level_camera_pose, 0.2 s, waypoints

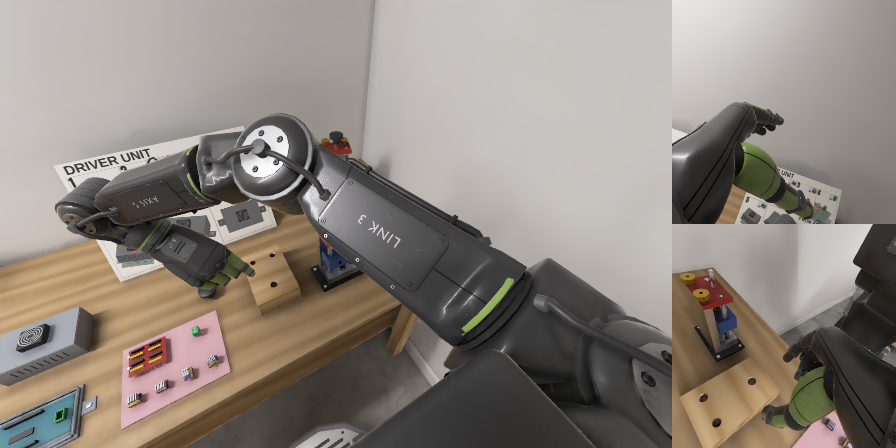R -195 414 300, 21 92 34, 87 -2 -50, 41, tips 15 8 125, 15 85 125, 6 43 74, -10 40 66, -21 39 60. L -347 -25 156, 25 41 88, 83 37 -41, 96, tips 15 12 123, 21 -106 124, 4 -106 125, -13 -107 122, -28 -104 102. Base. Head -29 45. Camera 583, 0 71 71, 100 0 0
R451603325521592534587498450041t500500500i500500500m500500500r500500500l500500500 L413494289525541588583537459096t500500500i500500500m500500500r500500500l500500500 B500500500 E500500

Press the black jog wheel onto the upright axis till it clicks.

R446608325511590543597500475041r499500500
